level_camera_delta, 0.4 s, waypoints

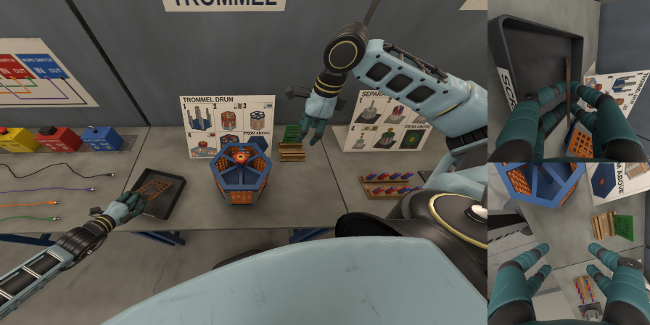R 193 356 351, 0 100 0, 28 0 96, 55, tips 19 -36 131, 19 36 131, -19 36 131, -19 -36 131. L -403 608 242, 22 53 82, 14 -85 51, 0, tips 19 6 131, 19 -8 130, -19 -8 130, -19 6 130. Base. Camera 696, 0 83 56, 100 0 0

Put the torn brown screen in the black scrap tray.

R500500500500500500501i500500500m500500500r500500500 L500504500t500486493i500523487m500524486r500480488 B500500500
